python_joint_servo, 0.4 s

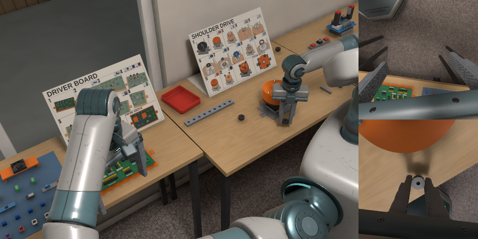R joints 82 83 -97 136 79 -81 -66, 378 -410 43, 1 0 -100, -86 -50 0, 26. L joints 122 64 -88 117 117 -110 58, 447 364 358, 0 0 -100, 0 100 0, 128. Torso joints 641. Base. Camera -40 654 1046, 51 -54 -66, -77 -63 -8
right.servo_j([1.438, 1.443, -1.686, 2.380, 1.371, -1.412, -1.144])
right.gripper.move(0.026)
left.servo_j([2.122, 1.124, -1.543, 2.043, 2.042, -1.917, 1.007])
left.gripper.move(0.128)
torso.move(0.641)
base.move(0.000, 0.000, 0.000)

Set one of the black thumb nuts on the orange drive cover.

right.servo_j([1.586, 1.501, -1.518, 2.297, 1.613, -1.621, -2.105])
right.gripper.move(0.000)
